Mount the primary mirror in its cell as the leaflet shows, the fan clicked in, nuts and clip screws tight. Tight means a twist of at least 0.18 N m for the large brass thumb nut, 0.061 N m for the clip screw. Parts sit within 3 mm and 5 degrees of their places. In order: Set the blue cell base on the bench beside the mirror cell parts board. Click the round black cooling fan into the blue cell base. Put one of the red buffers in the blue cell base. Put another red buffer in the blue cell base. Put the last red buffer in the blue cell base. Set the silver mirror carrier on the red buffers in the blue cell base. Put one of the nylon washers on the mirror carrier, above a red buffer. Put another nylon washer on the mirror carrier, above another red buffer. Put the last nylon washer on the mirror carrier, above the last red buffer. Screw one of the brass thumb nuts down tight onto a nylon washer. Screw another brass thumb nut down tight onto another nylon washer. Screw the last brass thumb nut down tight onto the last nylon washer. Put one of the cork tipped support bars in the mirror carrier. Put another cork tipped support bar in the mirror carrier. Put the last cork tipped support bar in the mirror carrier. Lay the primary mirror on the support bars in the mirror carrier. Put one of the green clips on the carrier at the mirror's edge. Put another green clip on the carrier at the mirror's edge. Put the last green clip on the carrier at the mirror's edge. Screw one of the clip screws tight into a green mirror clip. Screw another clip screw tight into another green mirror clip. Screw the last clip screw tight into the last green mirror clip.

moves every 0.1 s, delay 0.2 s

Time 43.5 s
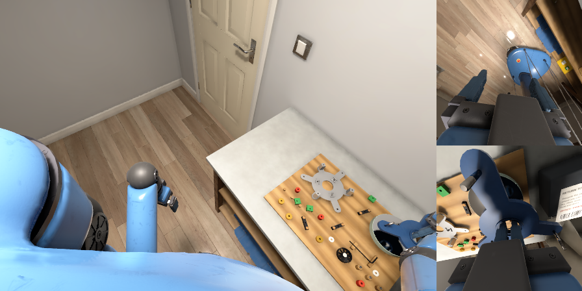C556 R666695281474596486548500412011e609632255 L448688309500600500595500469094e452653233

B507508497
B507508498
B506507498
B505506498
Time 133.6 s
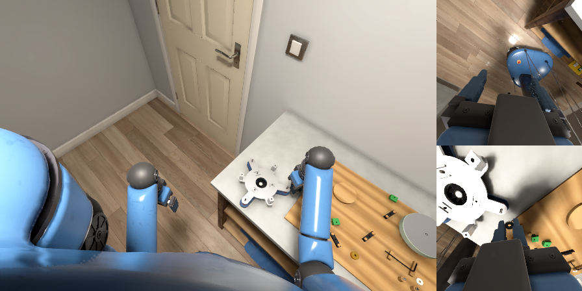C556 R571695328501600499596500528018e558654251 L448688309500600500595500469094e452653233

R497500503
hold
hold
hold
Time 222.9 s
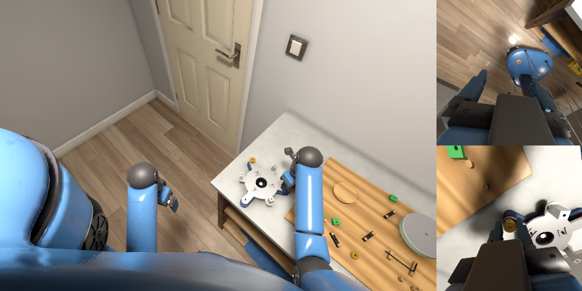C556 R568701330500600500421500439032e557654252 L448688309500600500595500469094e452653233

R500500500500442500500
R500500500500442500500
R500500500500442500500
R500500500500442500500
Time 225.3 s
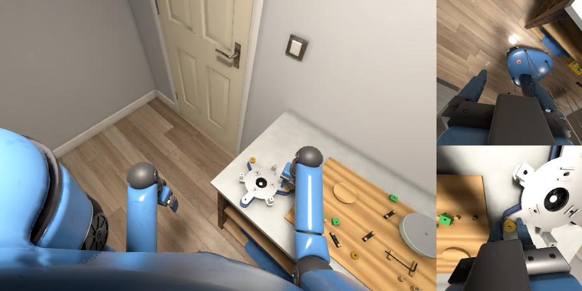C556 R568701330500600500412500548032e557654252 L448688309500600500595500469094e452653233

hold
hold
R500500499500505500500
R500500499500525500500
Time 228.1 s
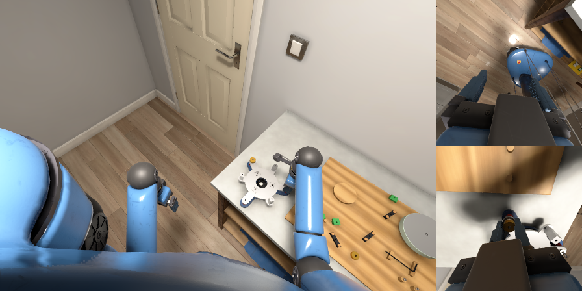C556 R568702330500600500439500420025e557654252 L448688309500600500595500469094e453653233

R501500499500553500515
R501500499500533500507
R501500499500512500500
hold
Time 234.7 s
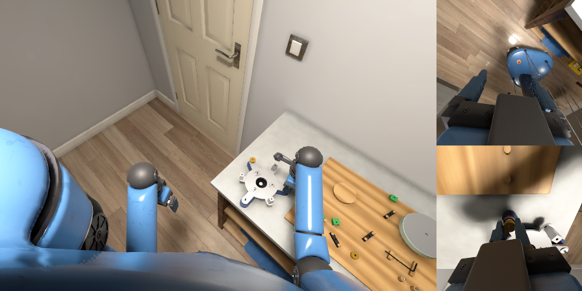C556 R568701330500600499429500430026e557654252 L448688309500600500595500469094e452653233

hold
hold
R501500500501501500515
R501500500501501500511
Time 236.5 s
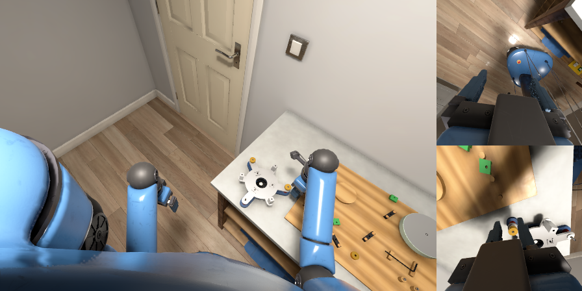C556 R578693319500600500423500436036e558656243 L448688309500600500595500469094e452653233

R532500461499478499500
R532501461499478500500
R532503461499478500500
R533505460499477499500
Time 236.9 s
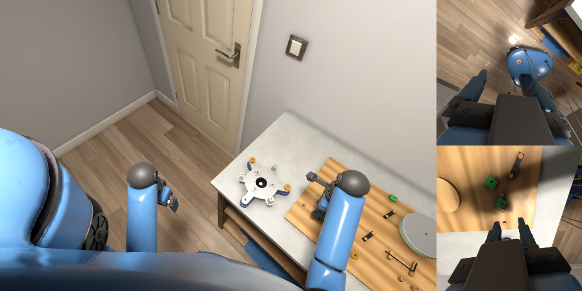C556 R590693304500600500445500417039e557657235 L448688309500600500595500469094e452653233

R533508460500477499500
R532510461500478499500
R531513464499479499500
R528516467499481499500
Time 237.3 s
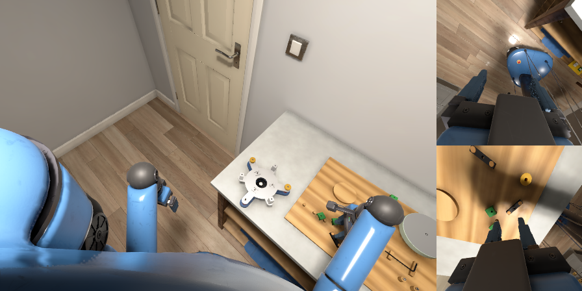C556 R604695286499600501476500403039e554657228 L448688309500600500595500469094e452653233

R521516475499485499500
R513514484499491499500
R506509493499496500500
R502503498500499500500
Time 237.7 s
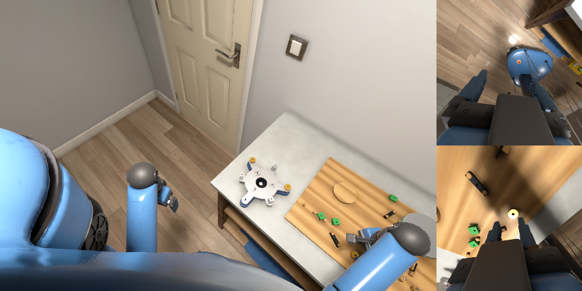C556 R616702272500600500506500400039e552657226 L448688309500600500595500469094e452653233

hold
hold
hold
hold
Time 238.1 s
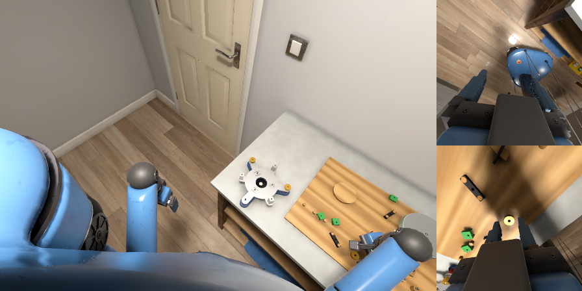C556 R617703270500600500508500400039e552657226 L448688309500600500595500469094e452653233

hold
R500501500500486500500
R500503500500473500500
R500505500500469500500
R500505500500468499500
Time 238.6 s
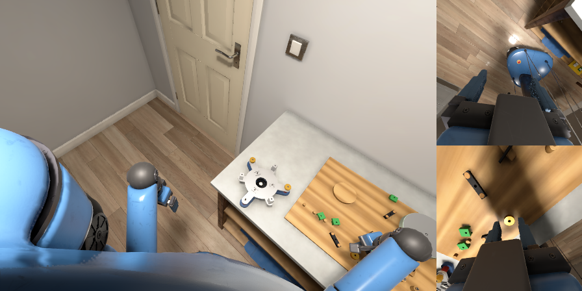C556 R617704270500600500522500402039e552657226 L448688309500600500595500469094e452653233

R500504500500468499500
R500504500500471500500
R500507500500482500500
R500509500
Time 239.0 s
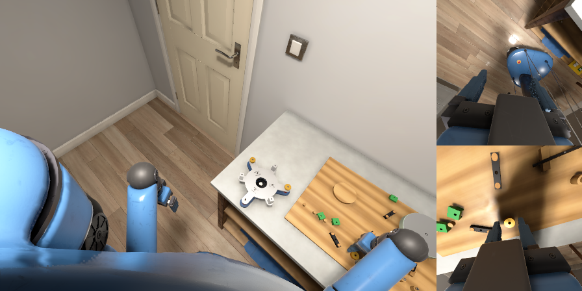C556 R617706270501600500565500424039e552657226 L448688309500600500595500469094e452653233

R500508500
R500505500500500500462
R500503500
hold
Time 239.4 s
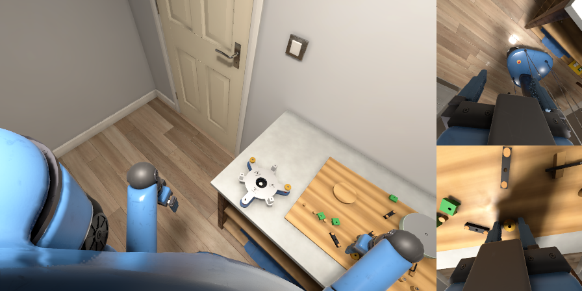C556 R618709270500600500572500431039e551657226 L448688309500600500595500469094e452653233

hold
hold
hold
hold
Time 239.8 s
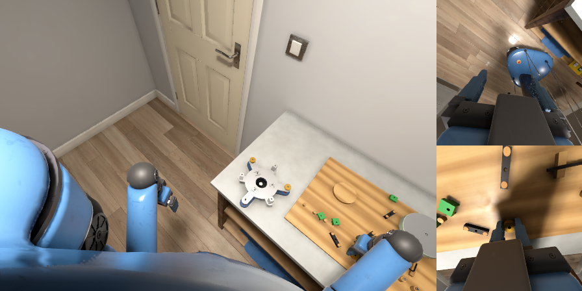C556 R618710271500600500573500431025e551657226 L448688309500600500595500469094e452653233

hold
R498491501
R493482503
R482477509500498500500
R470475515500496500500
R462477520500493500500
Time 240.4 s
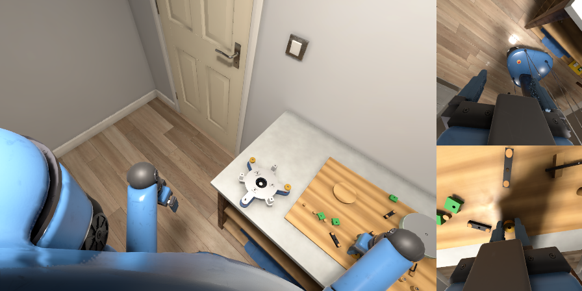C556 R616706271501600500573500431025e551657225 L448688309500600500595500469094e452653233

R458482522500490501500
R456486523500489501500
R455488523500489501500
R454491523500488501500
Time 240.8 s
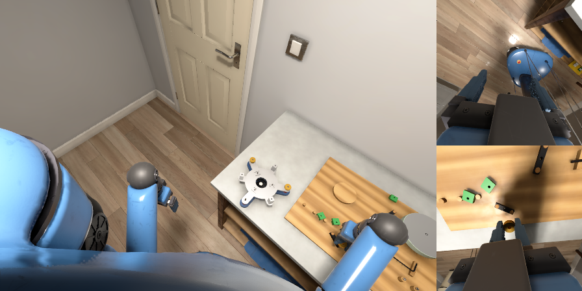C556 R601696279501600500579499439025e549657221 L448688309500600500595500469094e452653233

R454493523500488501500
R454494524501488501500
R454496525502488501500
R454497524502488501500
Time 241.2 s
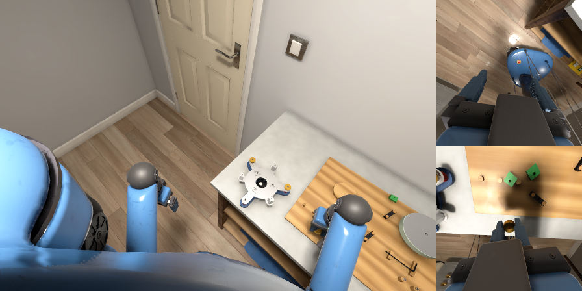C556 R578692291501600500590499456025e551657220 L448688309500600500595500469094e452653233

R454498524501488501500
R454499525500488501500
R454501524499488501500
R453502524499488501500
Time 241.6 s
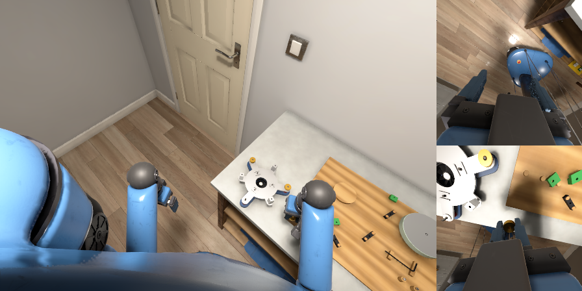C556 R558691301501600502596499473025e553657226 L448688309500600500595500469094e452653233

R454503524499488501500
R455505523500489501500
R458506522500491500500
R467506517500494500500
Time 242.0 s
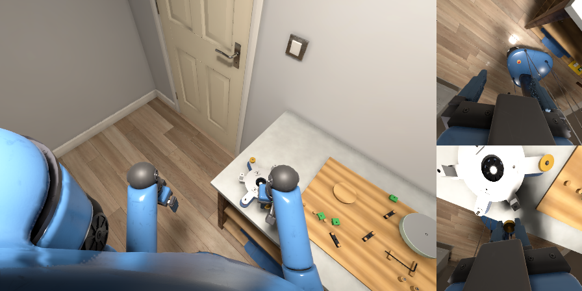C556 R538692311501600500600499491025e551657238 L448688309500600500595500469094e452653233

R478506512500496501500
R489504506
hold
hold
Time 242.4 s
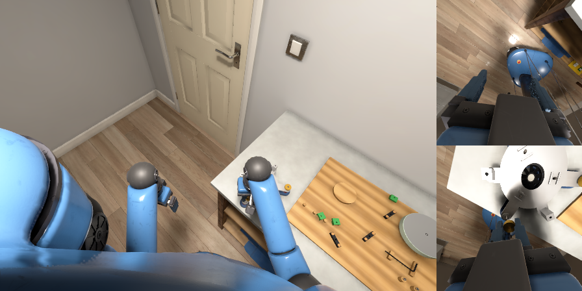C556 R526694317501600500600499499025e548656244 L448688309500600500595500469094e453653233

hold
hold
hold
hold
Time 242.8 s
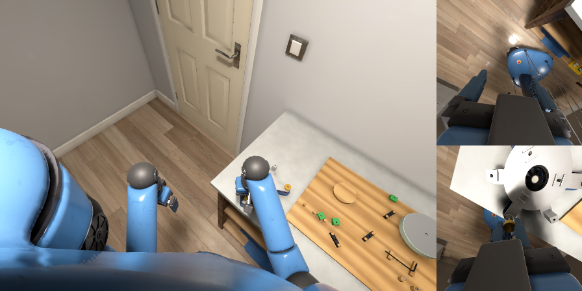C556 R525695318500600500600500499025e548656244 L448688309500600500595500469094e452653233

R500503500
R500506500
R500506500
R499505501
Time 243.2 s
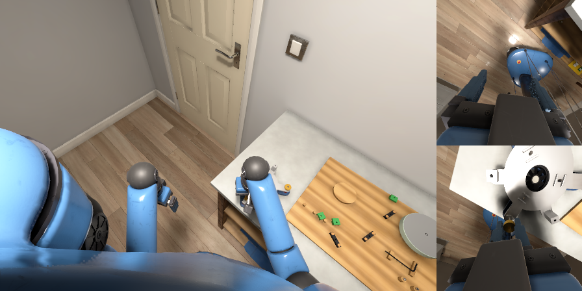C556 R525696318500600500600500499025e548656244 L448688309500600500595500469094e452653233

R500505500
R500505500
hold
hold
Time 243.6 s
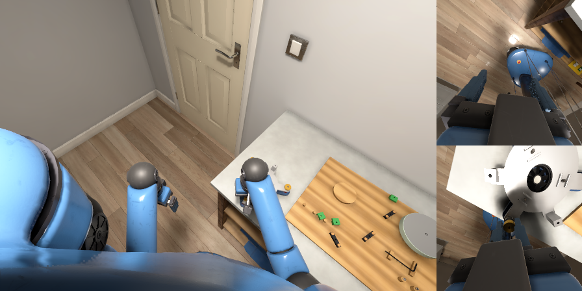C556 R525698318500600500600500499025e548656244 L448688309500600500595500469094e452653233

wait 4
R500499501
hold
hold
R500501501
R500504501
R500506501
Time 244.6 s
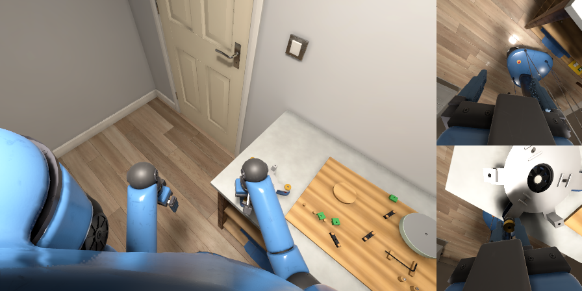C556 R525699318500600500600500499025e548656244 L448688309500600500595500469094e452653233

R500506501
hold
hold
R500501501501524500500
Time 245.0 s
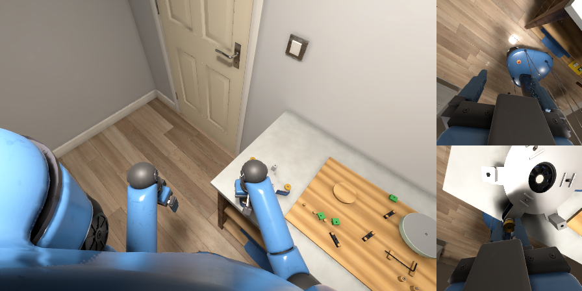C556 R525701318500600500600500499025e548656244 L448688310500600500595500469094e452653233

R500501501501548500500
R500501501500556500500
R500501501500558500500
R500501501500558500500
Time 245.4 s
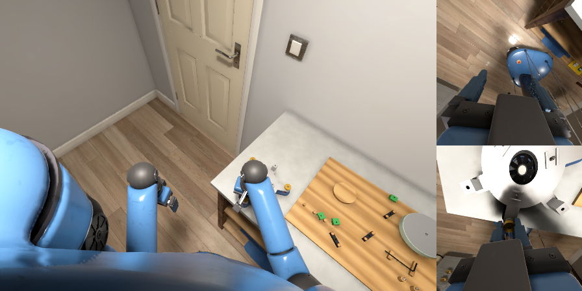C556 R525701318500600500589500455025e548656243 L448688309500600500595500469094e452653233

R500501501500558500500
R500501501500558500500
R500501501500558500500
R500501501500557500500
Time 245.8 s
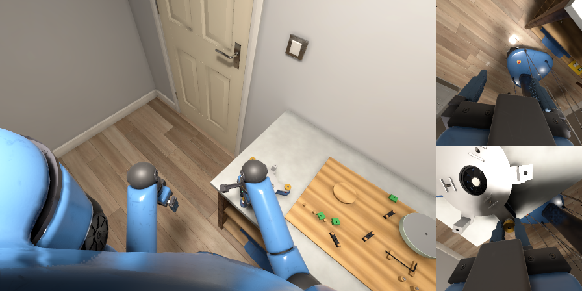C556 R525701318500600500522500403025e548656243 L448688309500600500595500469094e452653233

R500501501500557500500
R500500501500558500500
R500500501500554500515
R500500501500533500507
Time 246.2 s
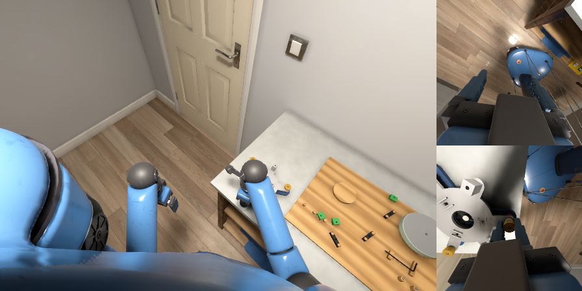C556 R525701318500600499440500420025e548656244 L448688309500600500595500469094e452653233

R500500501500512500500
hold
hold
hold
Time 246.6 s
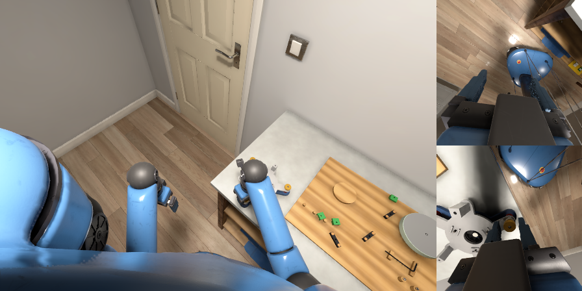C556 R525701318500600500413500451040e548656243 L448688309500600500595500469094e452653233

hold
hold
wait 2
R500501500
hold
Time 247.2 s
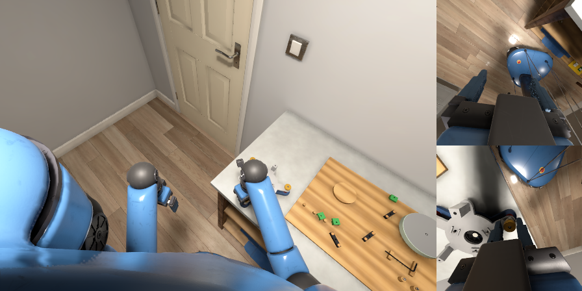C556 R525701318500600499413500451032e548656243 L448688309500600500595500469094e452653233

R500500499
hold
hold
R500500500500477500500
R500500500500453500500
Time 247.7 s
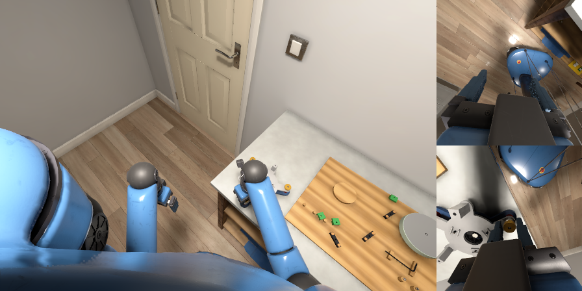C556 R525701318500600499413500451032e548656243 L448688309500600500595500469094e452653233

R500500500500446500500
R500499500500445500500
R500499500500445500500
R500500500500445500500
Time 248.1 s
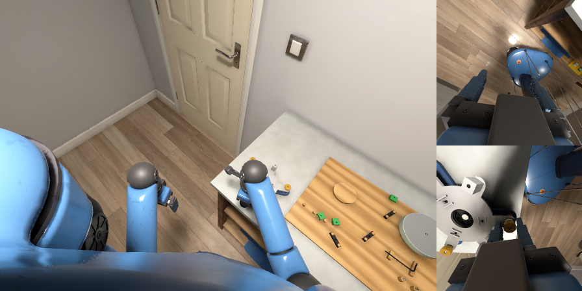C556 R525701318500600500472500404032e548656243 L448688309500600500595500469094e452653233

R500500500500445500500
R500500500500445500500
R500500500500445500500
R500500500500445500500
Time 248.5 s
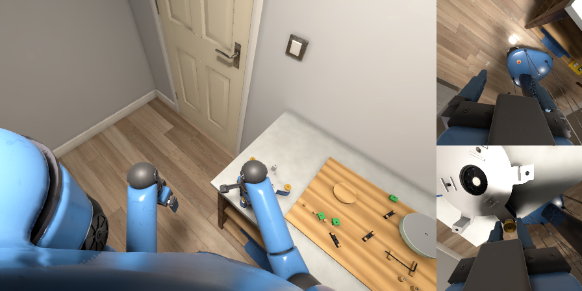C556 R525701318500600500544500410032e548656243 L448688309500600500595500469094e452653233

R500500500500445500500
R500500500500445500500
R500499500500445500500
R500499500500445500500
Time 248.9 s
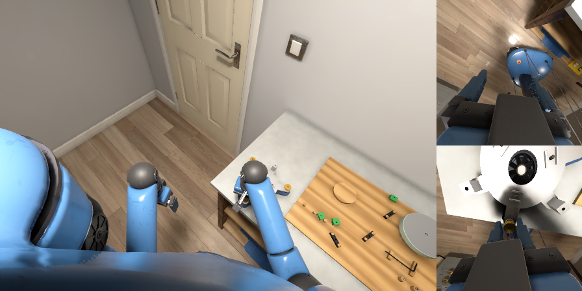C556 R525701318500600500596500473032e548656243 L448688309500600500595500469094e452653233

R500500500500445500500
R500500500500445499500
R500500500500446499500
R500500500500445500500
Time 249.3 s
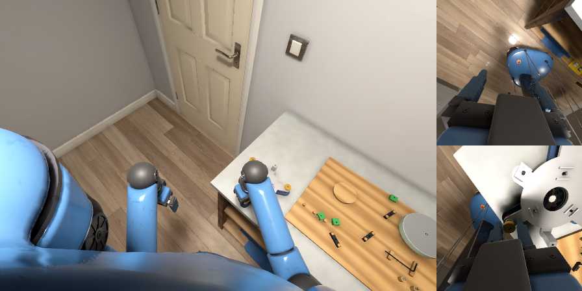C556 R525701318500600500584500554032e548656243 L448688309500600500595500469094e452653233

R500500500500445500500
R500499500500445500500
R500499500500445500500
R500500500500446500500
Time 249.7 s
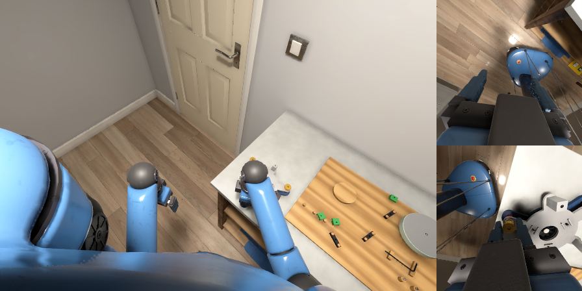C556 R525701318500600500505500600032e548656243 L448688309500600500595500469094e452653233

R500500500500445500500
R500500500500449500468
R500500500500468500500
hold
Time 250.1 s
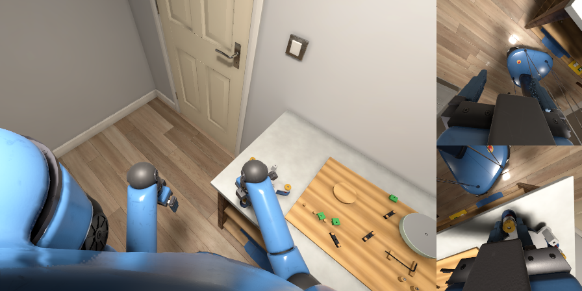C556 R525701318500600500431500572032e548656243 L448688309500600500595500469094e452653233

hold
R500499500501504500500
R500499500501523500500
R500499500500544500500
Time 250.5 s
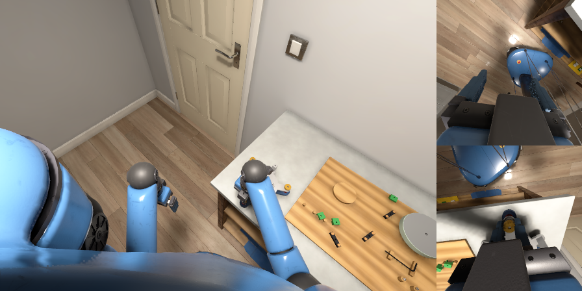C556 R525701318500600500426500567025e548656243 L448688309500600500595500469094e452653233

R500499500500554500500
R500499500500555500500
R499499500500555500500
R499499501500555500500
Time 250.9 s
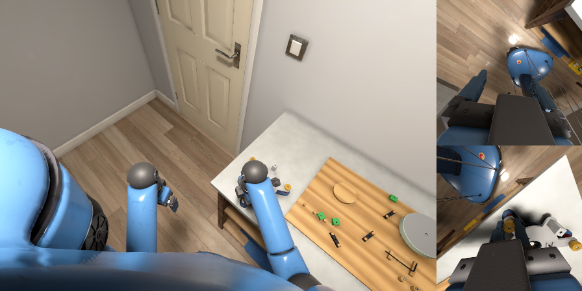C556 R525701318500600500491500600025e548656243 L448688309500600500595500469094e452653233

R500499501501555500500
R500499501501555500500
R500499501500555500500
R500499501500555500500
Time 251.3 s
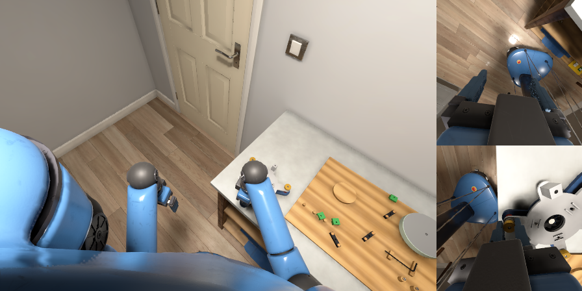C556 R525701318500600500568500573025e548656243 L448688309500600500595500469094e452653233

R500499501501555500500
R500498501501555500500
R500498501500555500500
R500498501500555500500
